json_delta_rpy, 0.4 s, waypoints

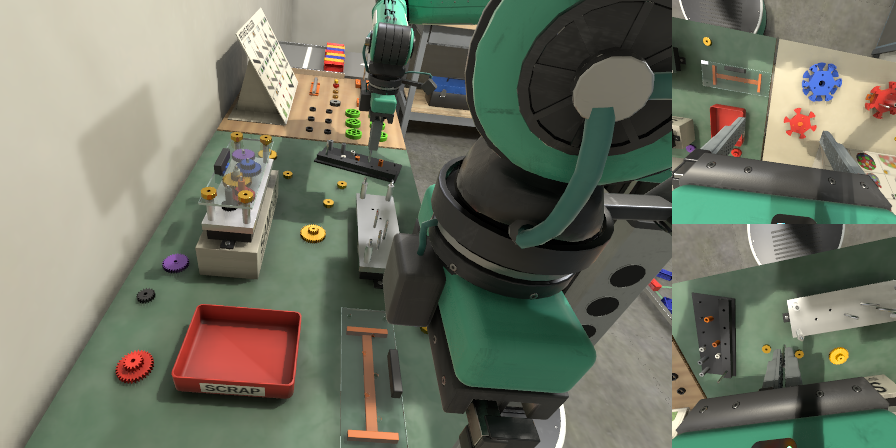R 411 -140 166, 0 0 -100, -1 100 0, 5. L 435 521 320, 0 0 -100, 0 100 0, 110. Base. Camera 519 657 552, -5 -79 -62, -99 -2 10

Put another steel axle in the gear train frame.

{"right": {"position": {"x": -26.2, "y": 96.3, "z": -7.4}, "rotation": {"roll": 0.2, "pitch": -0.1, "yaw": 0.0}, "grip": 0.00}, "left": {"position": {"x": 0.0, "y": 0.5, "z": -0.3}, "rotation": {"roll": 0.0, "pitch": -0.1, "yaw": 0.0}}}
